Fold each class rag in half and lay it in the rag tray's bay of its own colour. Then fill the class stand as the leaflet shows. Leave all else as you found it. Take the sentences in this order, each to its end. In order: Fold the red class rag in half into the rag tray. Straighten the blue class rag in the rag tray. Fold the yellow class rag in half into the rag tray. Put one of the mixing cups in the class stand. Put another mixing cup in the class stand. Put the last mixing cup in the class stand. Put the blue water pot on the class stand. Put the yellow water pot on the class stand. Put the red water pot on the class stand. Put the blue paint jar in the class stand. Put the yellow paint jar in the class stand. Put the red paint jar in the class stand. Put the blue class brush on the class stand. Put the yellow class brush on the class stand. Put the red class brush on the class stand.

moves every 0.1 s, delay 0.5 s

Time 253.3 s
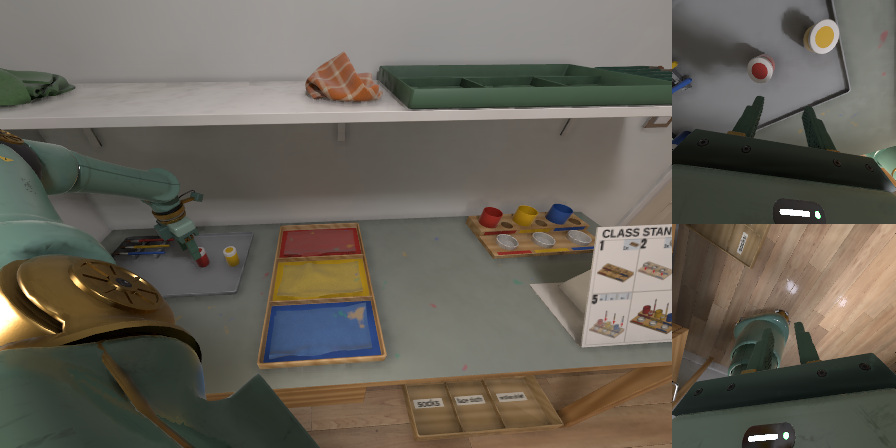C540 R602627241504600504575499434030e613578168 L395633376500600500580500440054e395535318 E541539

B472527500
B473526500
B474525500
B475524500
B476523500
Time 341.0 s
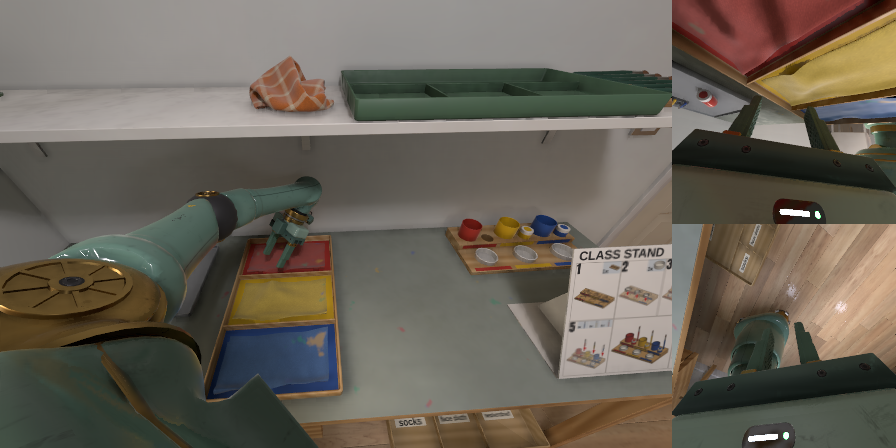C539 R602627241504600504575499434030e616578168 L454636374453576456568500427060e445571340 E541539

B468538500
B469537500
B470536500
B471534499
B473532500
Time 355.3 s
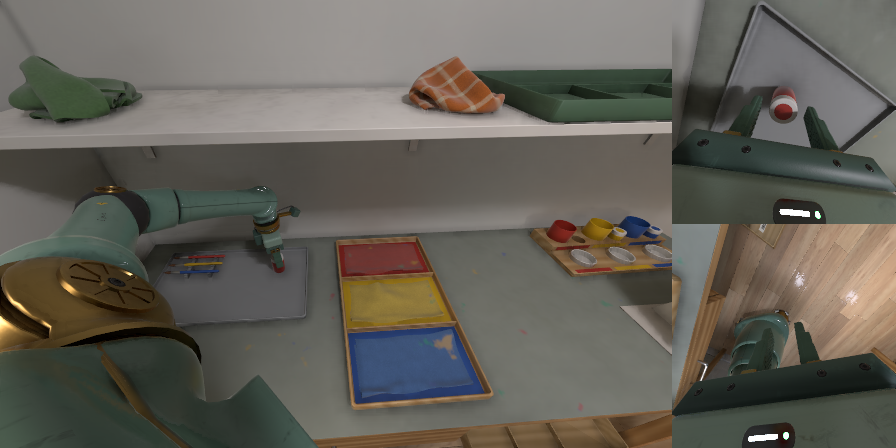C539 R602627241504600504575499434030e613578168 L455645384504600504534502406060e411563330 E541539

hold
L499500500500501500500
hold
hold
hold
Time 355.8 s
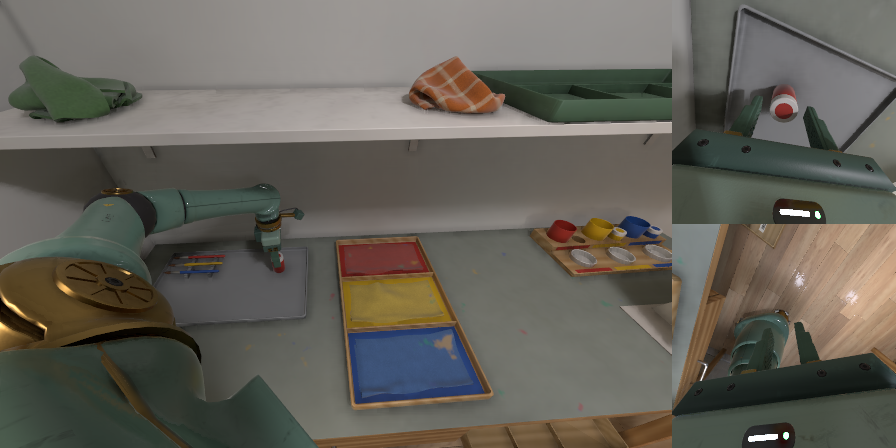C539 R602627241504600504575499434030e613578168 L455645384500600500518500402059e413564331 E541539

L500501499
L500502499
L500504499
L499505499
L499505499
L500504499
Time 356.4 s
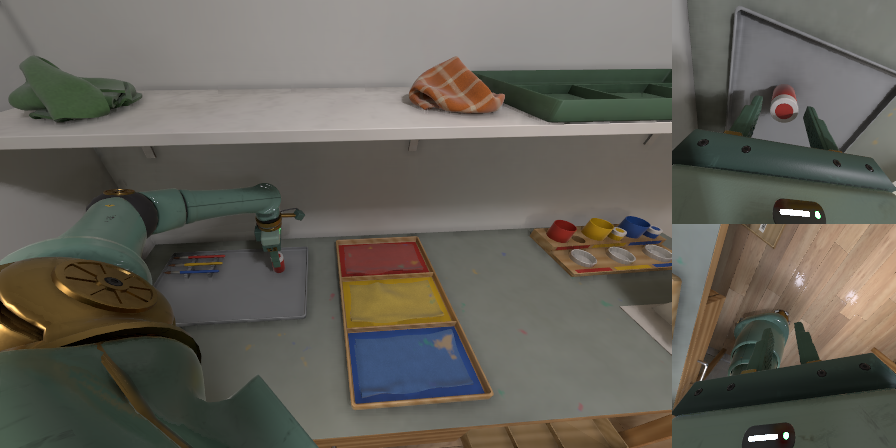C539 R602627241504600504575499434030e613578168 L455645384500600500515500401059e413565331 E541539

hold
hold
L500500500500500500460
L499500500500500500460
L500499500500500500460
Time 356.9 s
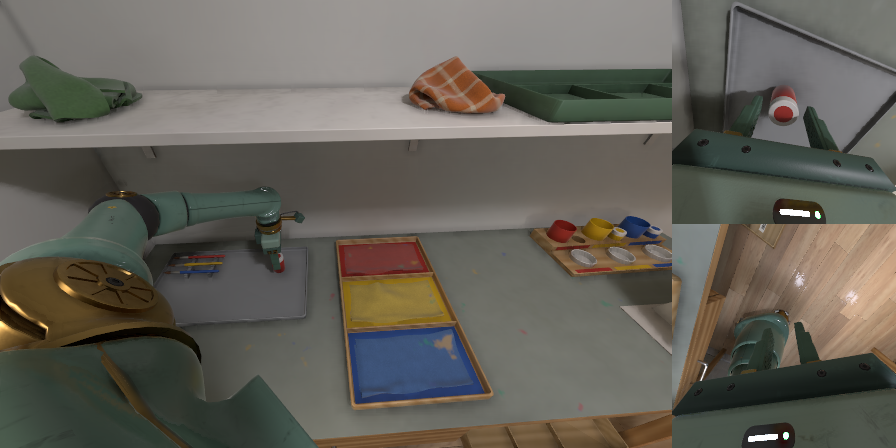C539 R602627241504600504575499434030e613578168 L454647384500600500515500401059e413565330 E541539

L500499500500500500490
L500499500500500500490
L500499499500500500490
hold
hold
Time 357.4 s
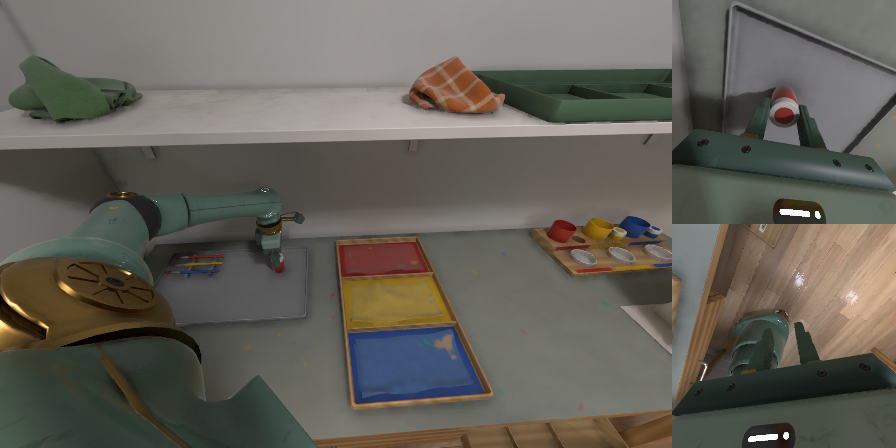C539 R602627241504600504575499434030e613578168 L454648384500600500515500401037e413566331 E541539

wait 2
L500496500
L500492500
L500487500
L500483500
L500481500
L501480501
L507477506
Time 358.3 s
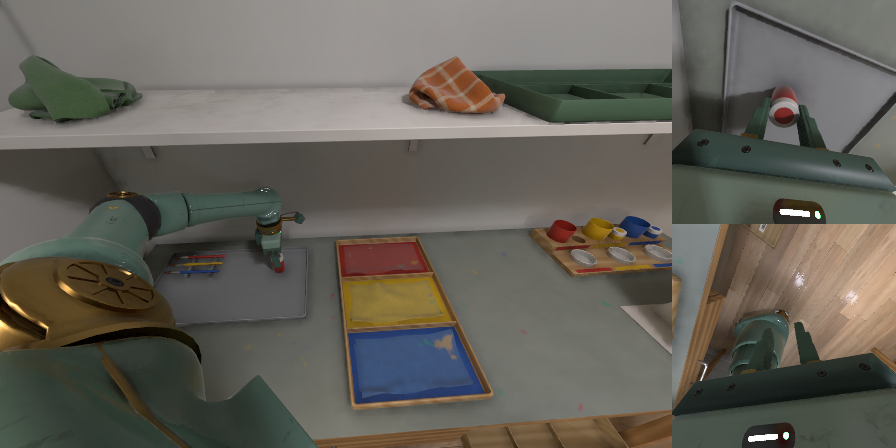C539 R602627241504600504575499434030e613578168 L454647384500600500515500401036e413566330 E541539

L515474511
L519477513
L518482514e517501510
L511490509
hold
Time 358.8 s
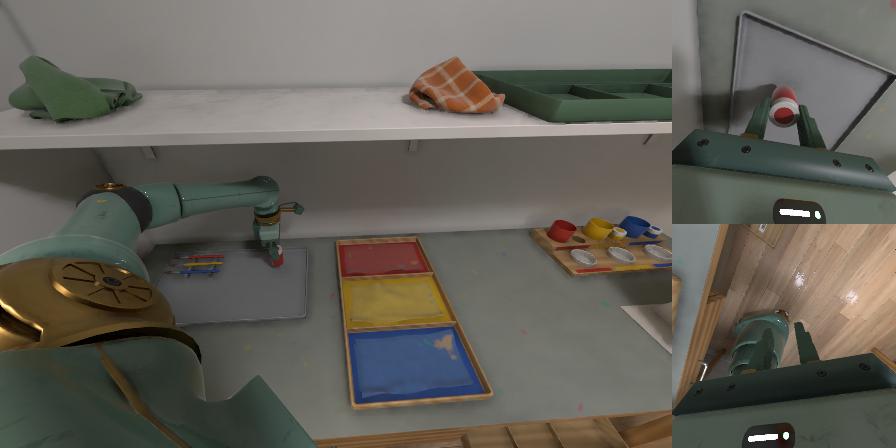C539 R602627241504600504575499434030e613578168 L455639384500600500515500401036e411561330 E541539

L500499499
hold
hold
B501498500
B504495500
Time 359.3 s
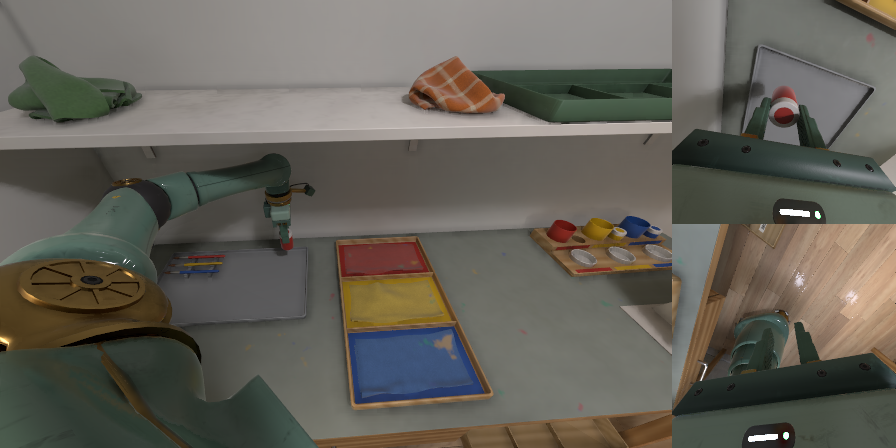C539 R602627241504600504575499434030e613578168 L463628390500600499515499401036e418562334 E541539

B507491500
B510487500
B513484500
B516481500
B519477501
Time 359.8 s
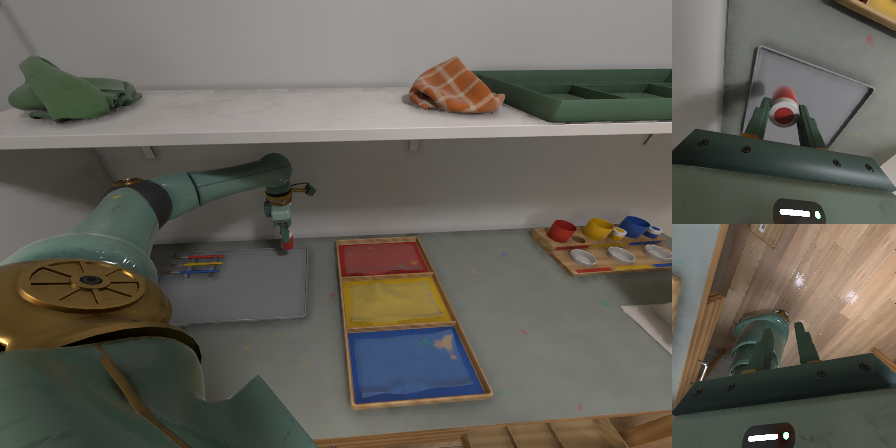C539 R602627241504600504575499434030e614578168 L463628390500600500515500401036e419562334 E541539

B521474501
B523472500
B525469500
B527467500
B528465500
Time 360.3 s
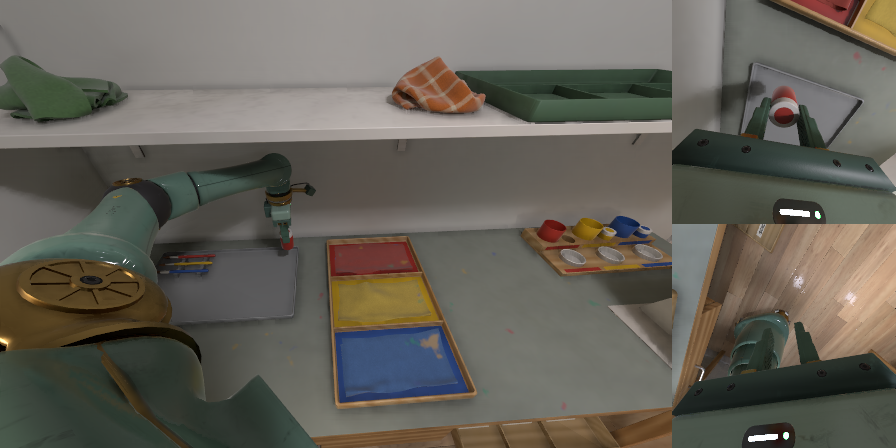C539 R602627241504600504575499434030e616578168 L463628390500600500515500401036e420562334 E541539

B529463501
B530462501
B531462500
B532461500
B532461500
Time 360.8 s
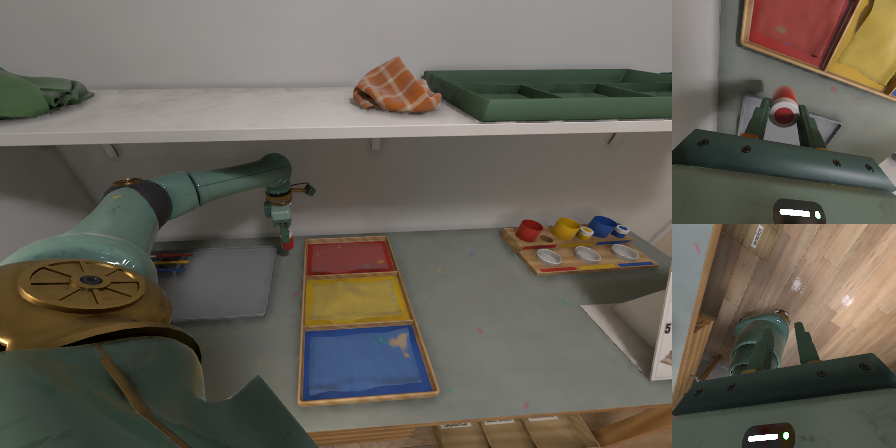C539 R602627241504600504575499434030e614578168 L463628390500600500515500401036e418562334 E541539

B531461501
B530462501
B529463500
B528465500
B527467500
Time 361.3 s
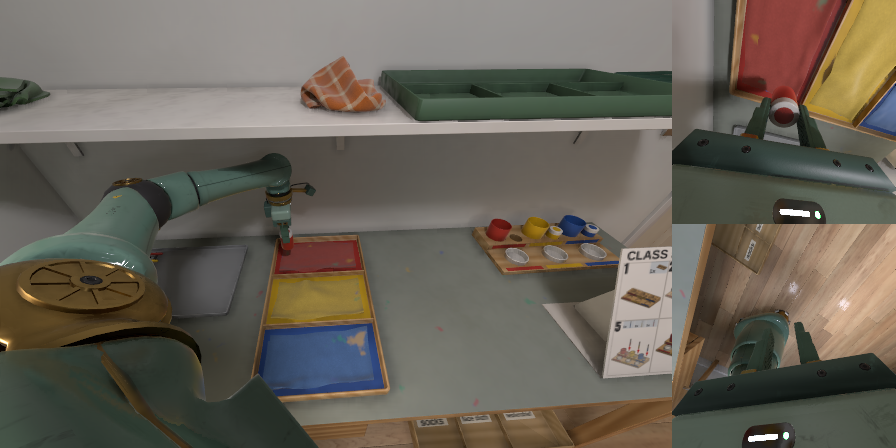C539 R602627241504600504575499434030e614578168 L463628390500600500515500401036e418562334 E541539

B526469500
B524471501
B521473501
B518476500
B516480500
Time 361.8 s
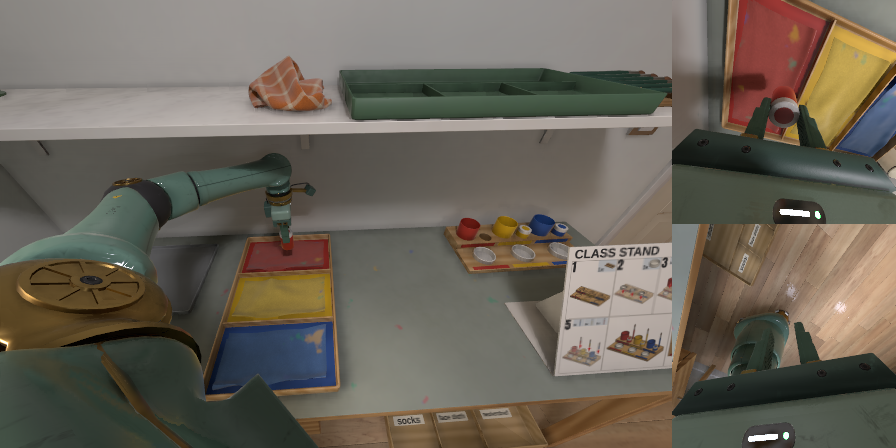C539 R602627242504600504575499434030e615578168 L463628390500600500515500401036e420562334 E541539

B514484500
B511487500
B508490500
B504494500
hold
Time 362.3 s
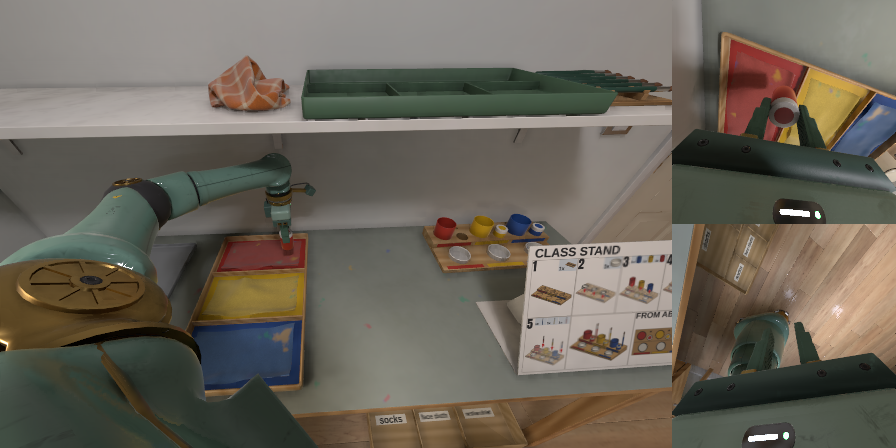C539 R602627241504600504575499434030e613578168 L463628390500600500515500401036e417562334 E541539

B502499500
B504497500
B505494500
B507492500
B510490500
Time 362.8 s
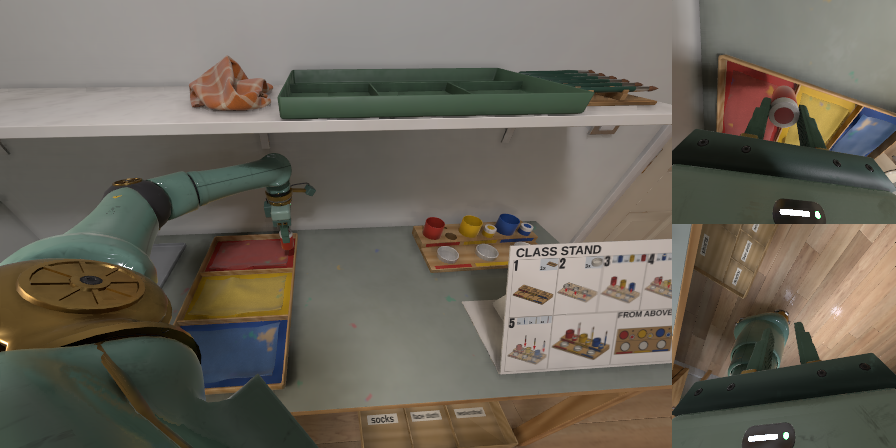C539 R602627242504600504575499434030e613578169 L463628390500600500515500401036e417562335 E541539

B512488500
B514486500
B516484500
B518482500
B520480500
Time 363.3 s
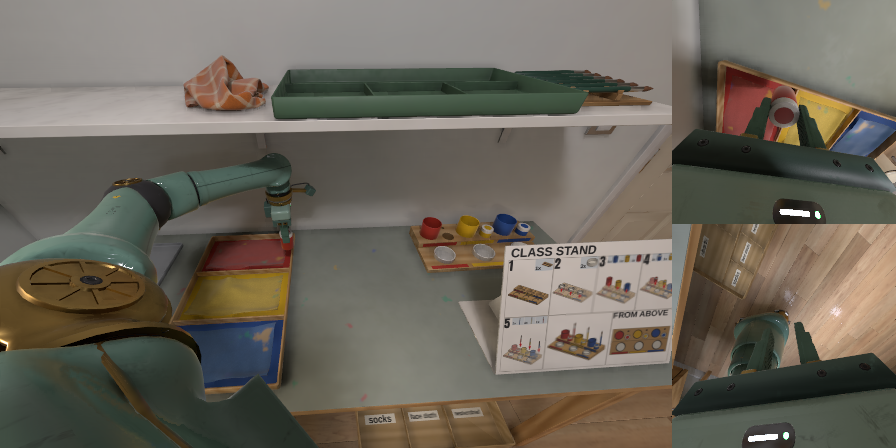C539 R602627242504600504575499434030e613578169 L463628390500600500515500401036e418562335 E541539

B522478500
B524476500
B525475500
B526473500
B527472500
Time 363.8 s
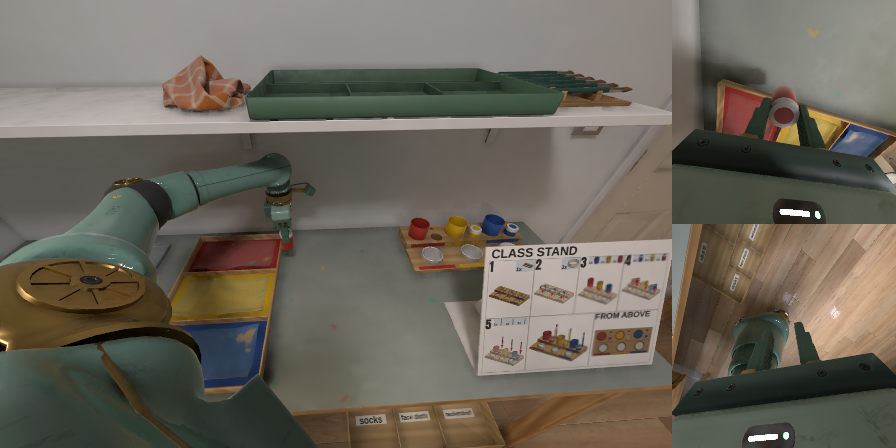C539 R602627242504600504575499434030e614578169 L463628390500600500515500401036e418562335 E541539

B529471500
B530470500
B530470501
B531469500
B532468500
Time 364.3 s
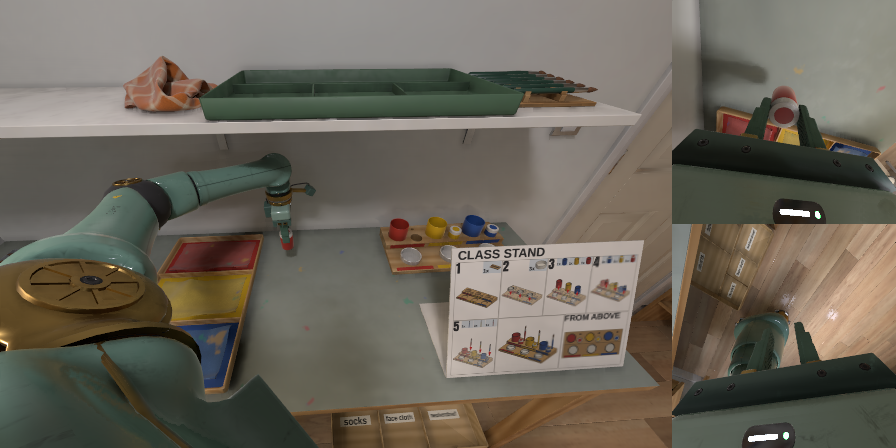C539 R602627241504600504575499434030e616578169 L463628390500600500515500401036e420562335 E541539

B532468500
B532468500
B532468500
B532468500
B531468500
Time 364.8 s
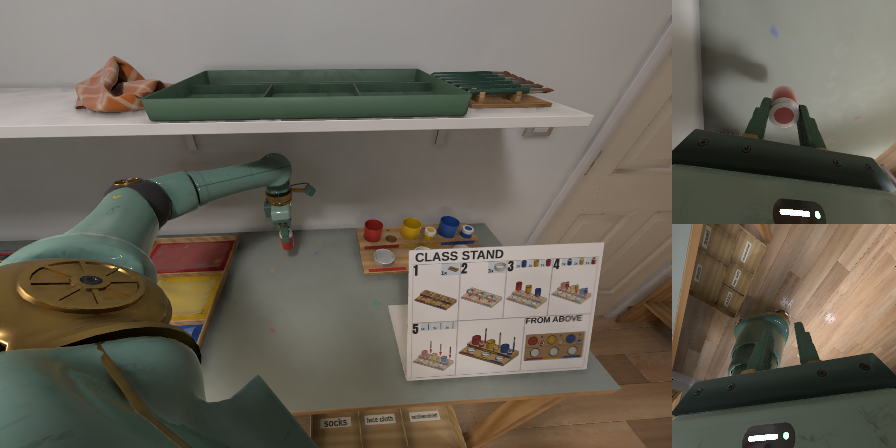C539 R602627241504600504575499434030e614578168 L463628390500600500515500401036e418562334 E541539

B531468500
B531469500
B530470500
B528471500
B527472500
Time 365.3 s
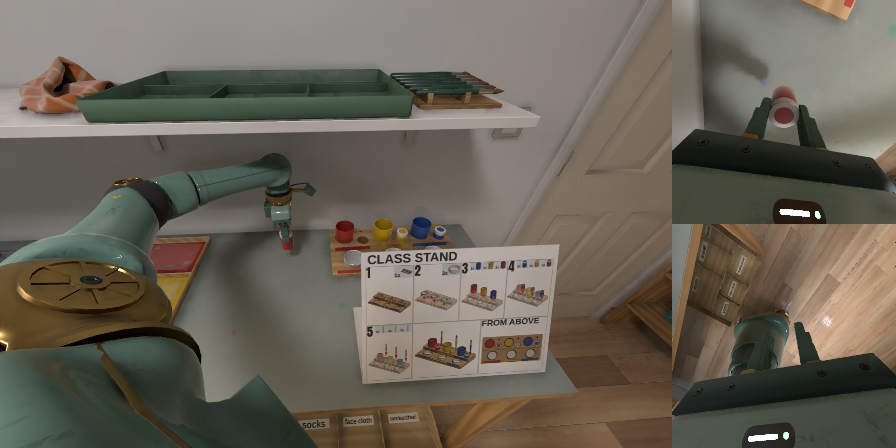C539 R602627241504600504575499434030e616578169 L463628390500600500515500401036e420562334 E541539

B527473500
B526474500
B524476500
B522478500
B520480500
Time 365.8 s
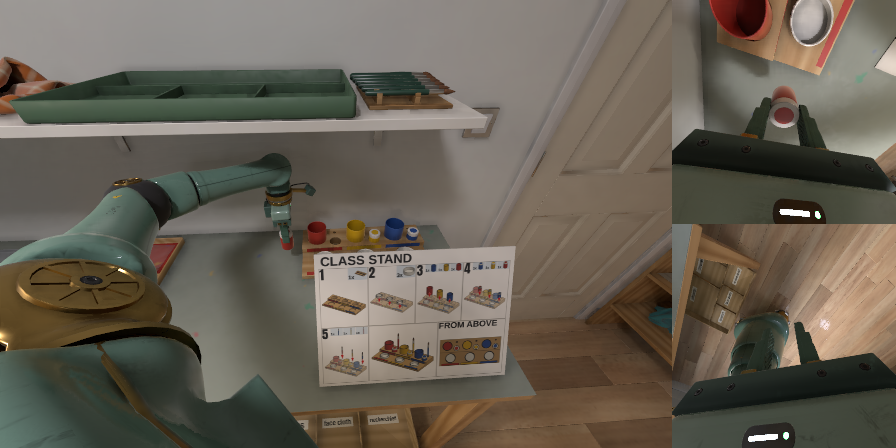C539 R602627241504600504575499434030e613578168 L463628390500600500515500401036e418562334 E541539

B518481500
B517483500
B515485500
B513487500
B510490500
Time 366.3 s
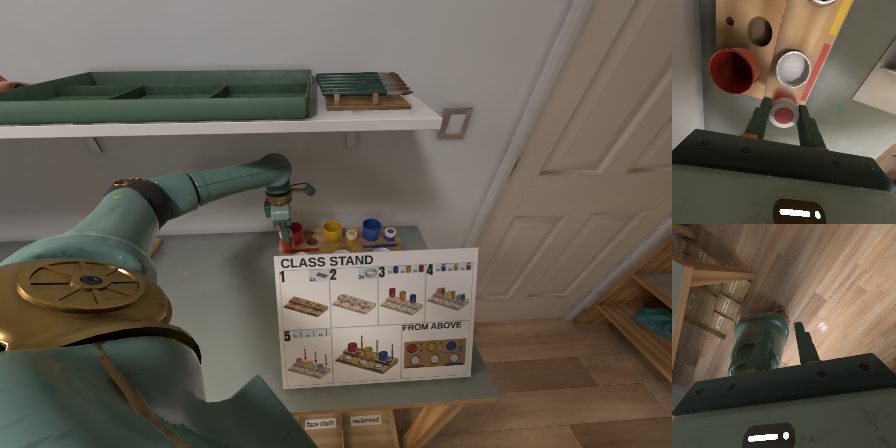C539 R602627241504600504575499434030e615578169 L463628390500600500515500401036e419562335 E541539

B508492500
B506494500
B504496500
hold
hold
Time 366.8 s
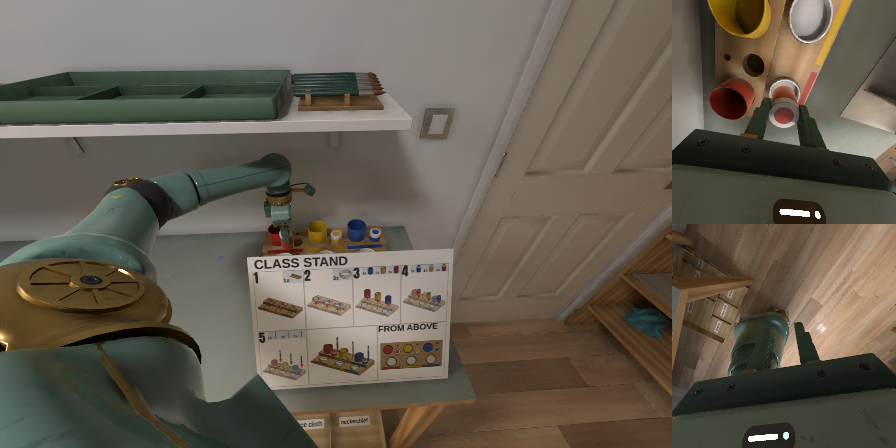C539 R602627241504600504575499434030e614578168 L463628390500600500515500401036e418562334 E541539

hold
L499508508
L499516517
L499515521
L499509522
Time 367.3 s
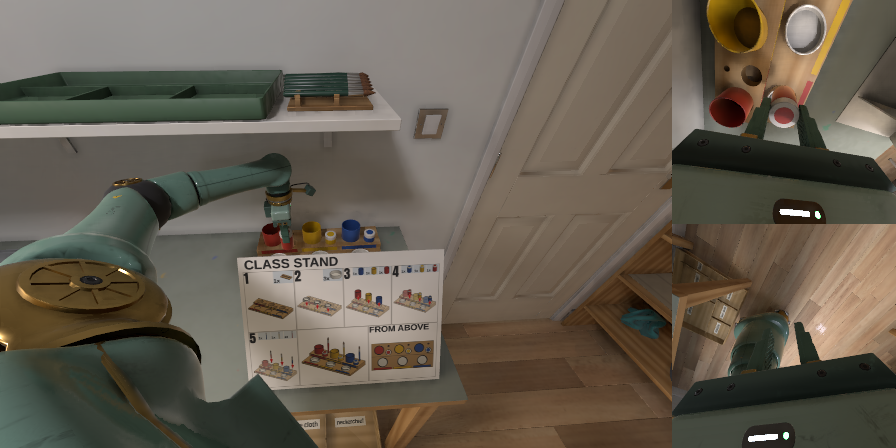C539 R602627241504600504575499434030e613578168 L463628390500600500515500401036e418562334 E541539

L499505522
L499504521
L499503518
L500504512
L500506506
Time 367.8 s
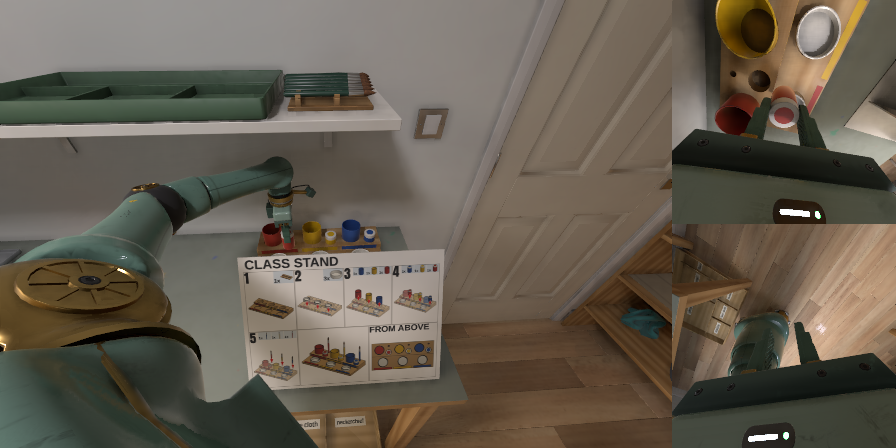C539 R602627241504600504575499434030e613578168 L462633396500600499515499401036e424566336 E541539

L500506502
L500504500
hold
hold
hold
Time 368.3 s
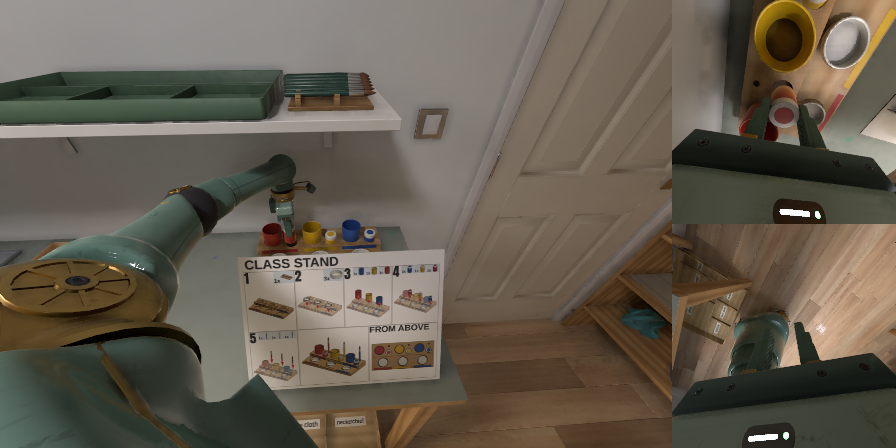C539 R602627241504600504575499434030e613578168 L462636406500600499515499401036e436568340 E541539

L500500499
L500501499
L500503500
L500504500
L500504500
L501505499
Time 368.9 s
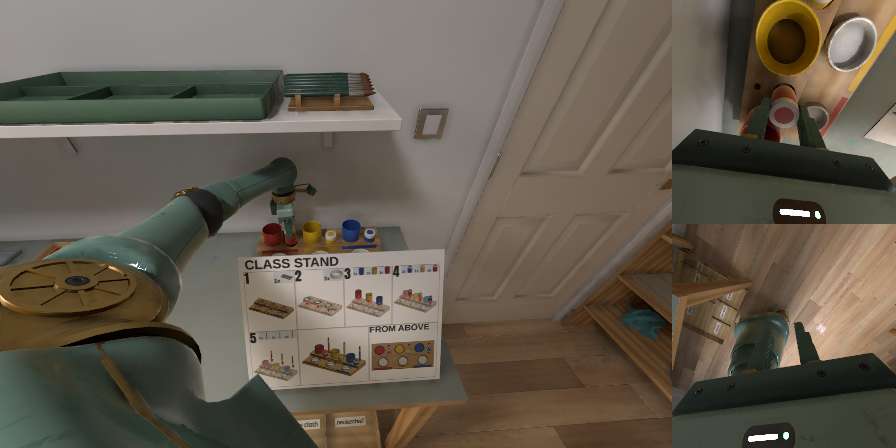C539 R602627241504600504575499434030e613578168 L462638406500600500515500401036e437569340 E541539

L501504499
L500502499
L499501500
hold
hold
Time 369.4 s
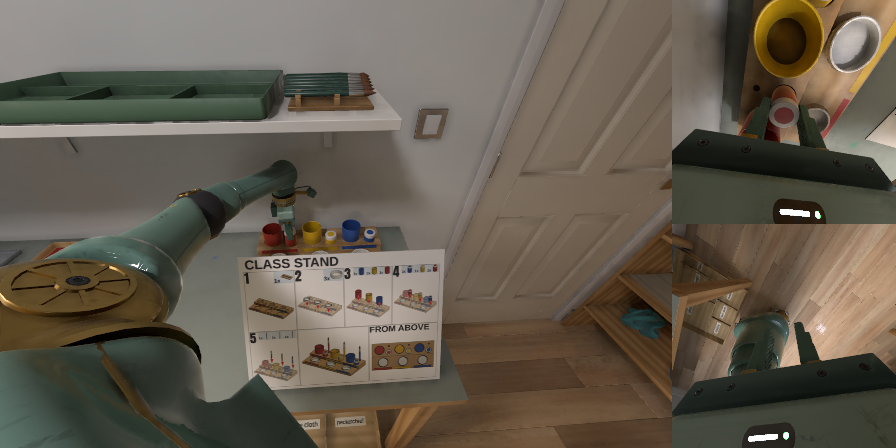C539 R602627241504600504575499434030e613578168 L462641406500600500515500401036e439570340 E541539

hold
L500501499
L500503499
L500506499
L500508499
L500509500
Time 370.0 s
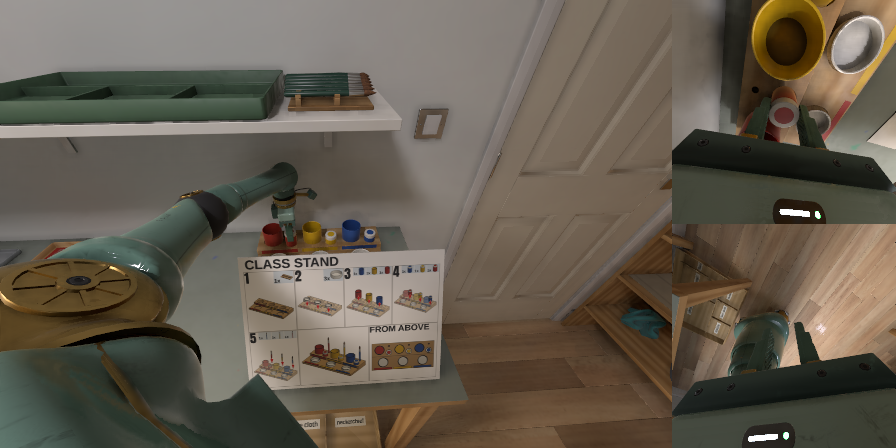C539 R602627241504600504575499434030e613578168 L462642406500600500515500401036e439571340 E541539

L500508500
L500506500
L500504499
L500502499
hold
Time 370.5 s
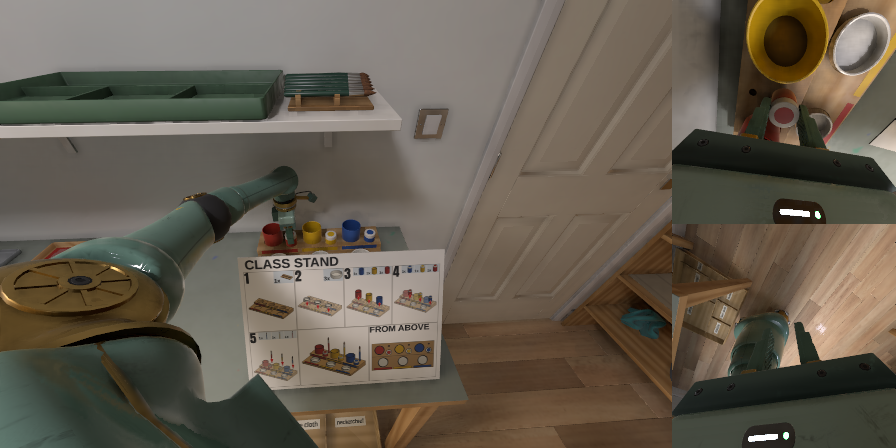C539 R602627241504600504575499434030e613578168 L462645406500600500515500401036e440572339 E541539

hold
L500501500
L500500500500500500514
hold
L499499500
hold
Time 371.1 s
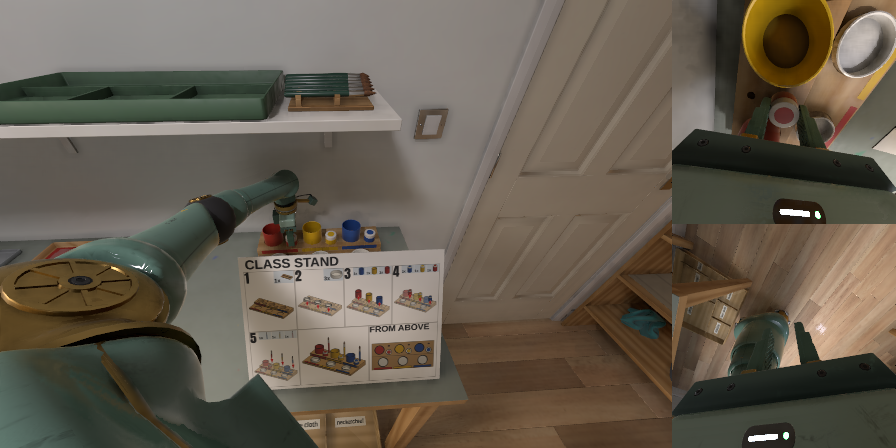C539 R602627242504600504575499434030e613578169 L462647406500600500515500401036e442573340 E541539

L500498499
hold
L500497500
L500487500
L500476500
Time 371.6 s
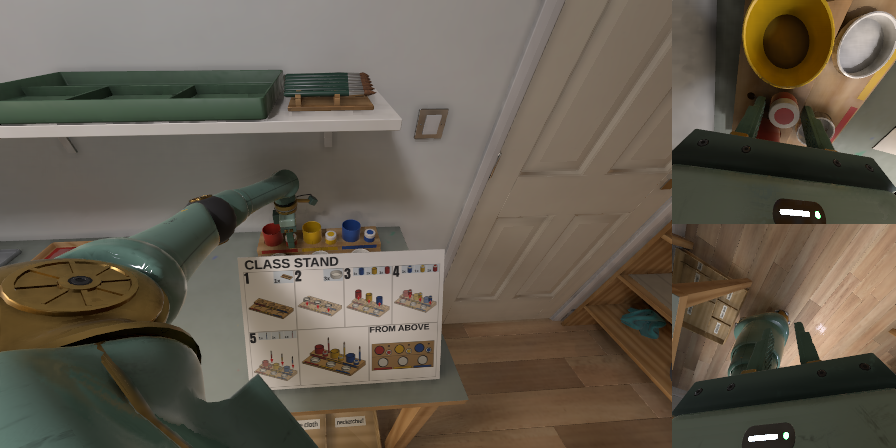C539 R602627241504600504575499434030e613578168 L462647406500600500515500401050e442573339 E541539

L499469500
L499468498500500500485
L501477486
L502487472499500500484
L501493465
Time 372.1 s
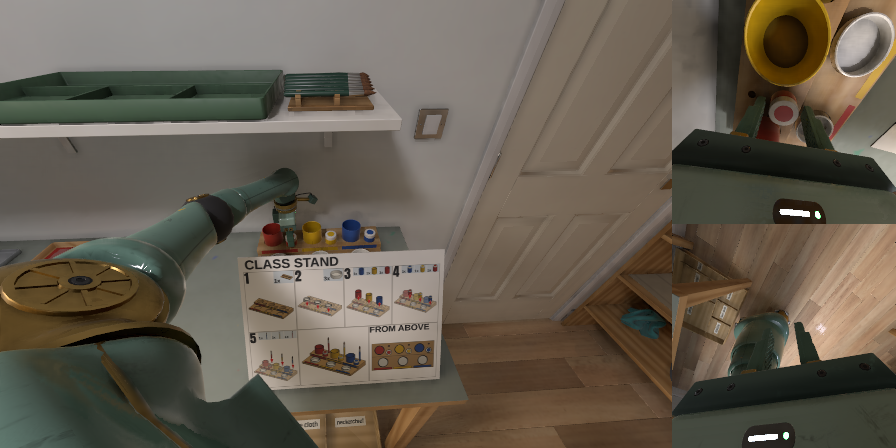C539 R602627241504600504575499434030e613578168 L462645406500600500515500401050e440572339 E541539

L501496467
L501498479
hold
hold
L500501500
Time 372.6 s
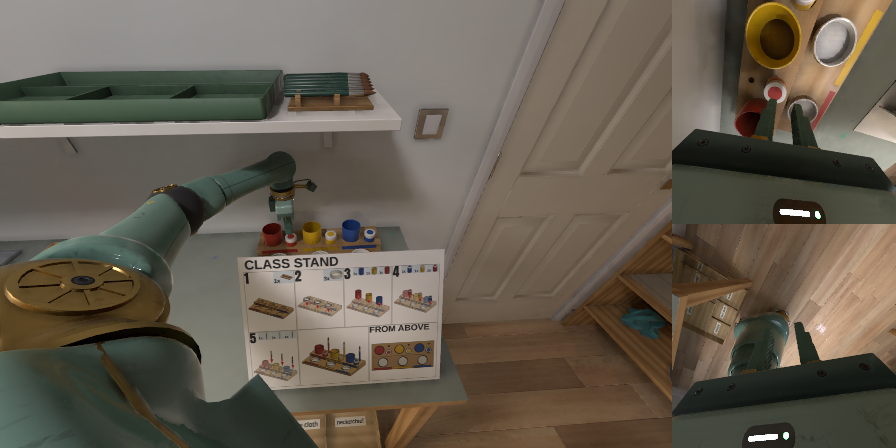C539 R602627241504600504575499434030e613578168 L463632400500600500515500401020e427567338 E541539

hold
B499501500
B498502500
B497503500
B495505500
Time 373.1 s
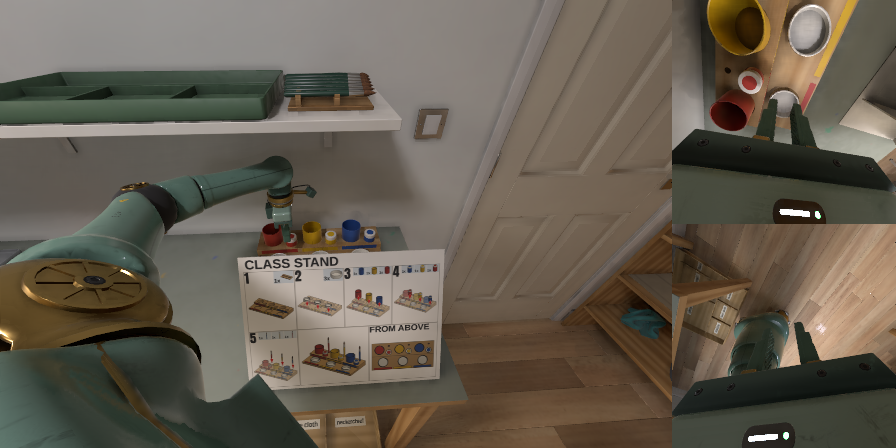C539 R602627241504600504575499434030e613578168 L463630391500600500515500401020e420564335 E541539

B494507500
B492508500
B491510500
B489512500
B488513500
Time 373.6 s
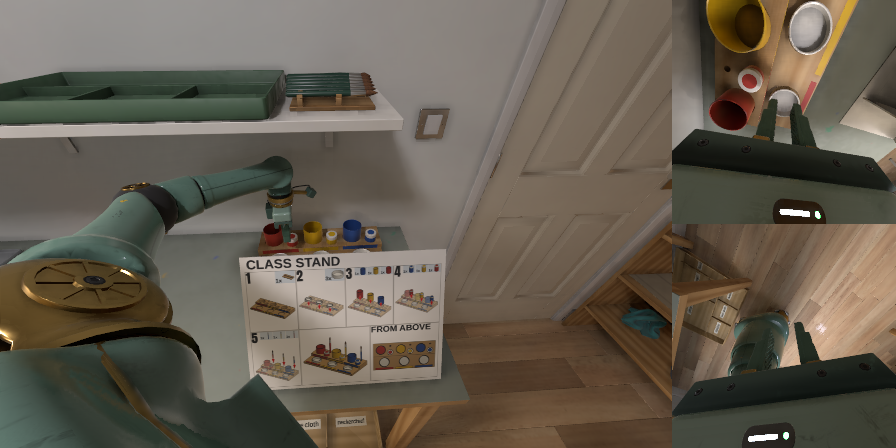C539 R602627241504600504575499434030e613578168 L463631391500600499515499401020e420564335 E541539

B487514500
B485515500
B483517500
B482519500
B482520500
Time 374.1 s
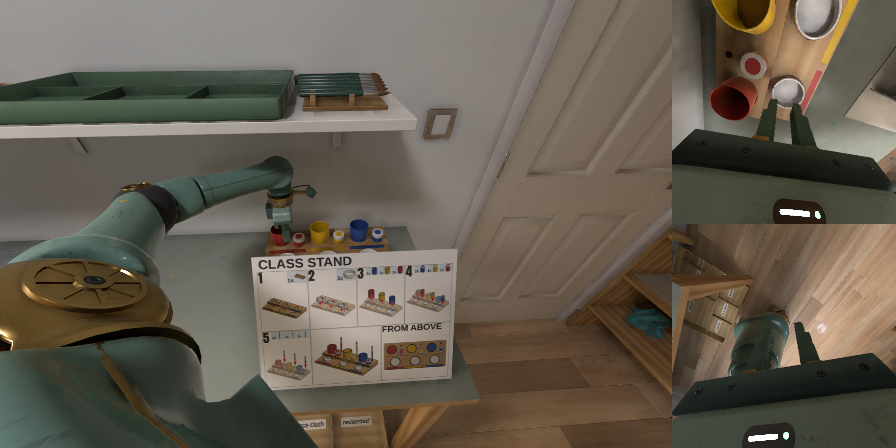C539 R602627241504600504575499434030e612578168 L463631391500600499515499401020e419564335 E541539

B480521500
B479522500
B478524500
B476525500
B475526500
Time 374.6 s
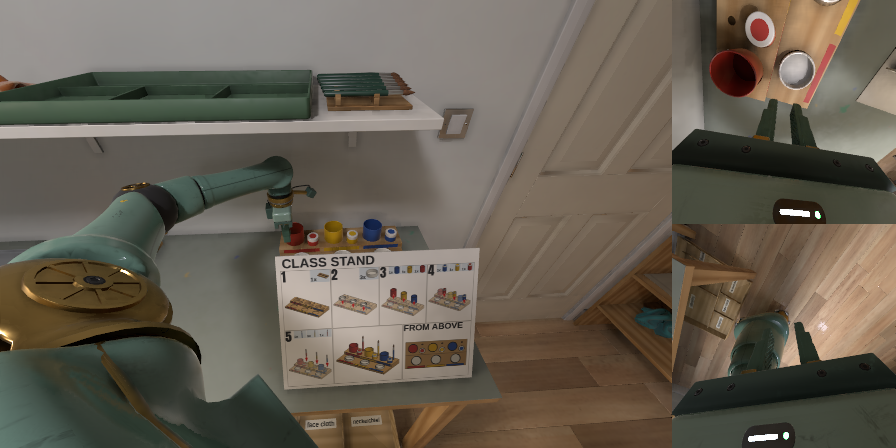C539 R602627242504600504575499434030e613578169 L463631391500600499515499401020e420564335 E541539

B474527500
B473528500
B473529500
B472531499
B470532499
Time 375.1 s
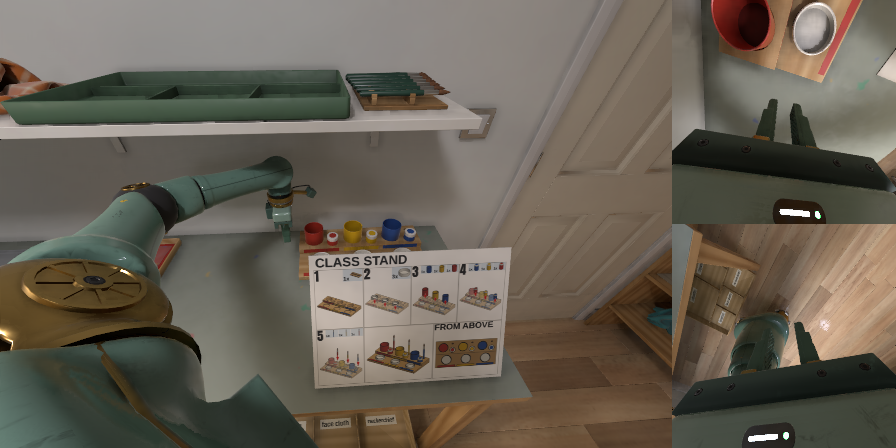C539 R602627241504600504575499434030e613578168 L463631391500600499515499401020e420564335 E541539

B469532500
B469533500
B468534500
B467534500
B467535500
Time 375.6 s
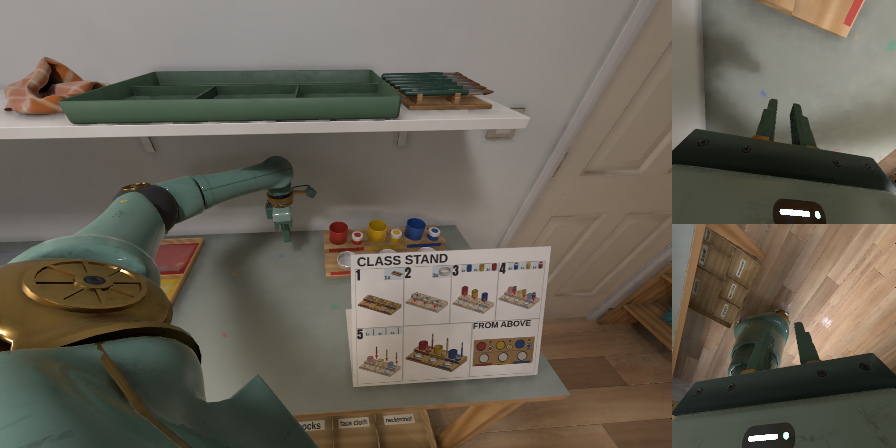C539 R602627241504600504575499434030e613578168 L463631391500600499515499401020e419564335 E541539

B466536500
B465536500
B465537500
B465538500
B464538500
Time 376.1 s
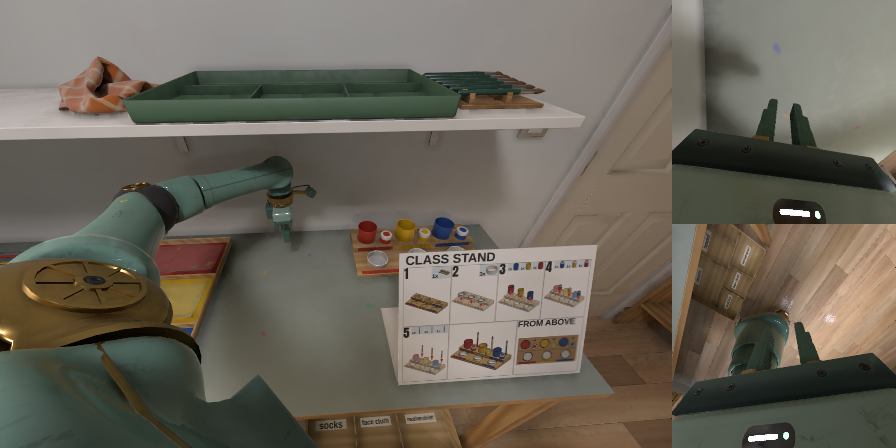C539 R602627241504600504575499434030e613578168 L463631391500600499515499401020e420564335 E541539

B464538500
B464538500
B463539500
B463539500
B463539500
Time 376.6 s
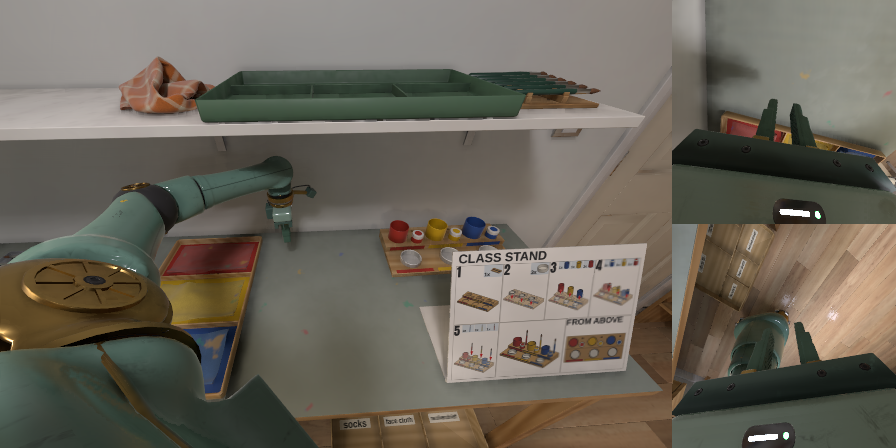C539 R602627242504600504575499434030e613578169 L463631391500600499515499401020e420564335 E541539

B463539500
B463539500
B463539500
B464539499
B464538499
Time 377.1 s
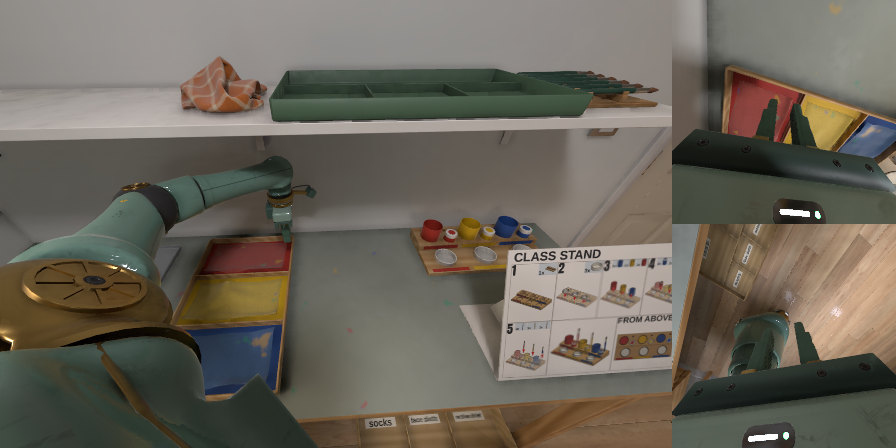C539 R602627241504600504575499434030e613578168 L463631391500600499515499401020e420564335 E541539

B464538500
B464538500
B464537500
B465537500
B466537500
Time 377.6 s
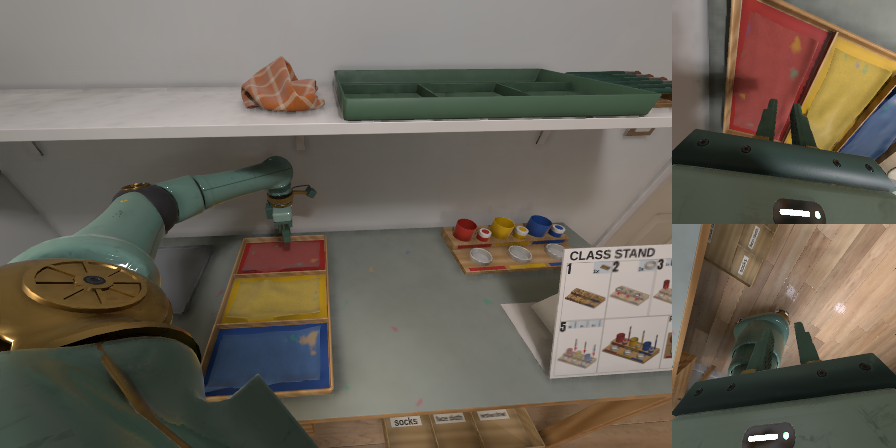C539 R602627242504600504575499434030e614578169 L463631391500600499515499401020e420564335 E541539

B466536500
B466535500
B467534500
B468534500
B469533500
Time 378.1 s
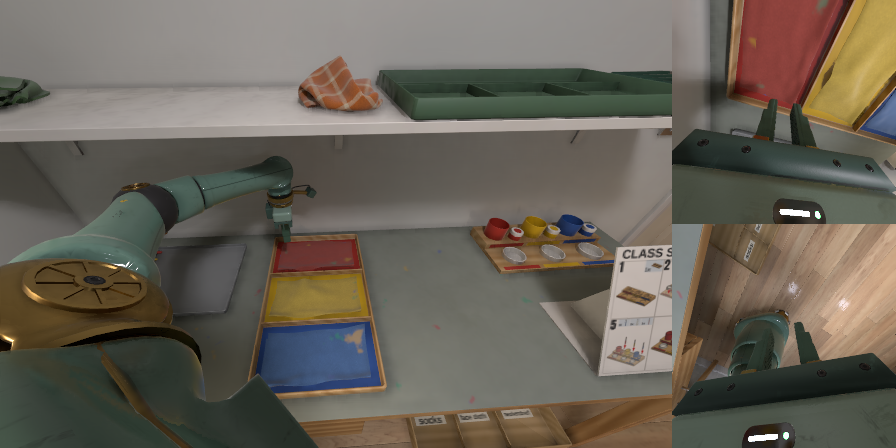C539 R602627242504600504575499434030e613578169 L463631391500600499515499401020e420564335 E541539

B470532500
B470531500
B471531500
B472530500
B473528500
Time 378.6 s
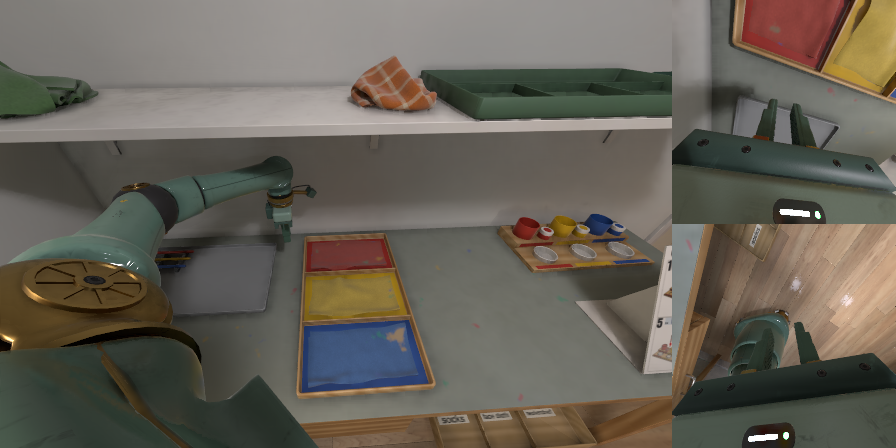C539 R602627242504600504575499434030e611578168 L463631391500600499515499401020e417564335 E541539

B474527500
B476526500
B477525500
B477524500
B478522500
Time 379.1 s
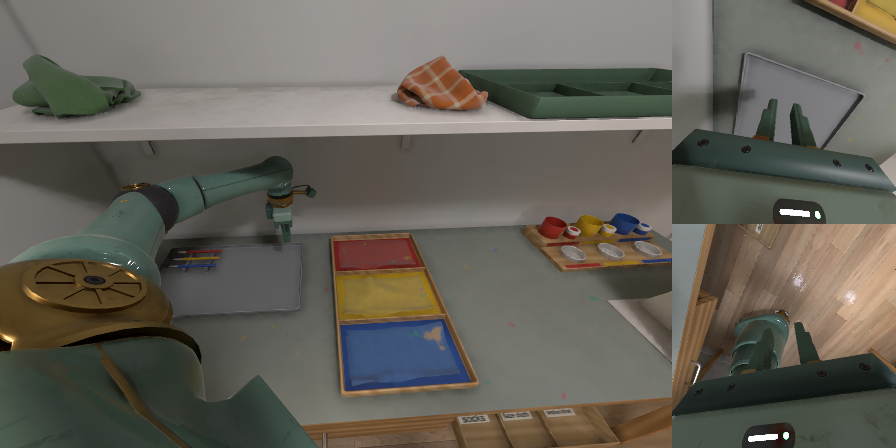C539 R602627241504600504575499434030e614578169 L463631391500600499515499401020e420564335 E541539

B480521500
B482520500
B483519500
B484517500
B485515499
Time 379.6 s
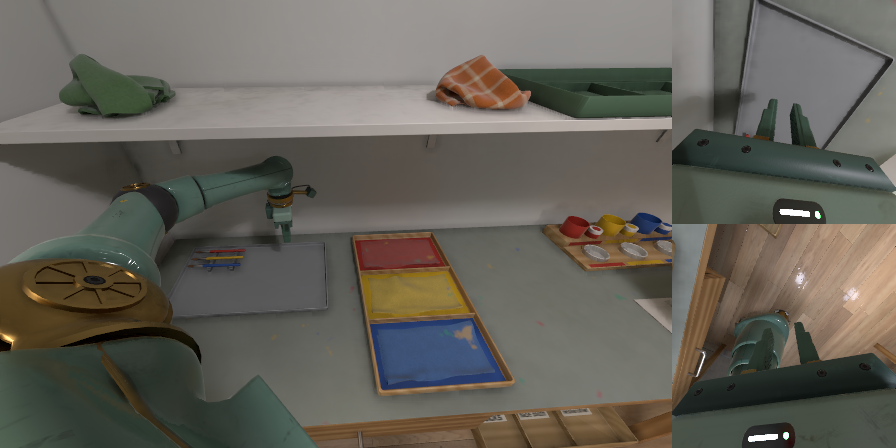C539 R602627241504600504575499434030e613578168 L463631391500600499515499401020e420564335 E541539

B486514500
B488513500
B489512500
B491510500
B492508500
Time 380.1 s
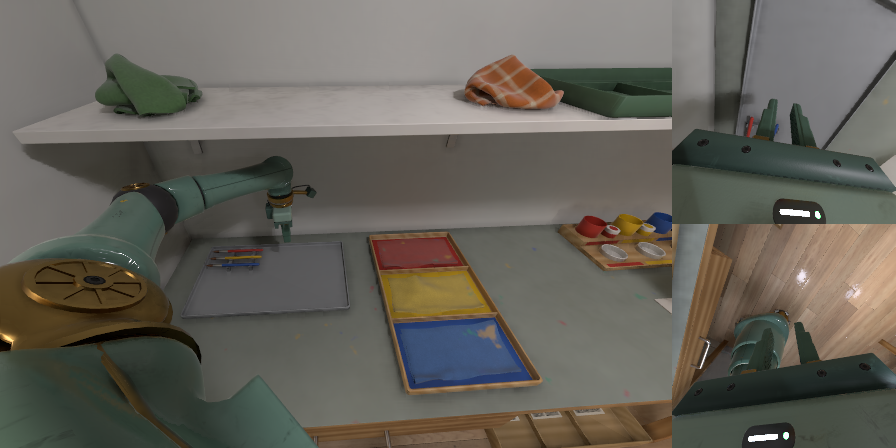C539 R602627241504600504575499434030e613578168 L463631391500600499515499401020e419564335 E541539

B493507500
B495505500
B497504500
hold
hold
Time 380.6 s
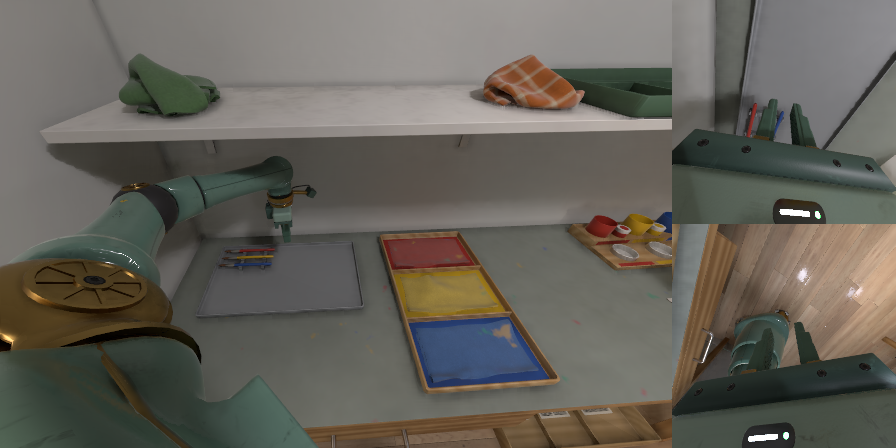C539 R602627241504600504575499434030e614578168 L463631391500600499515499401020e420564335 E541539

hold
hold
hold
hold
Le500504499
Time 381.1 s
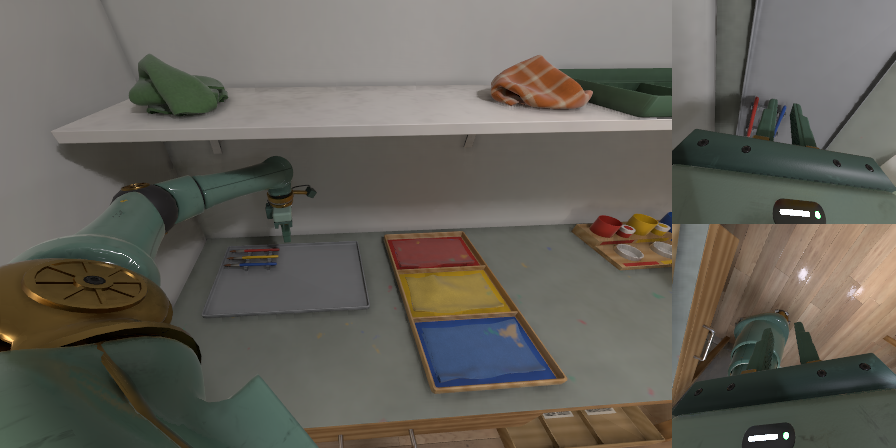C539 R602627241504600504575499434030e614578168 L463631391500600499515499401020e420564335 E541539

Le501511497
Le503515496
Le503516496
Le504517496
Le506518495
Le508519494
